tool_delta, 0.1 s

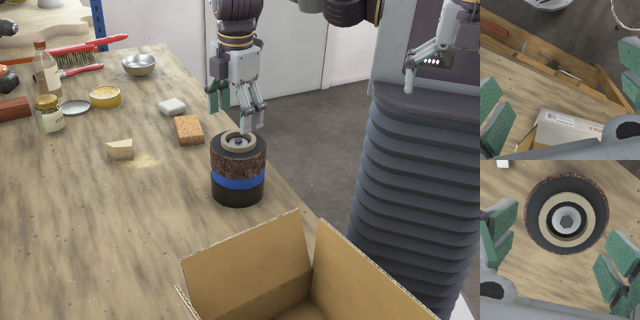R -5 459 829, 0 100 0, 63 0 -78, 90. L 344 345 704, 0 100 0, 94 0 -35, 112. Camera 645, 1 56 83, 100 -1 0

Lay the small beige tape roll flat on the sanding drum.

R489469468500500500500 L500500500500500500500
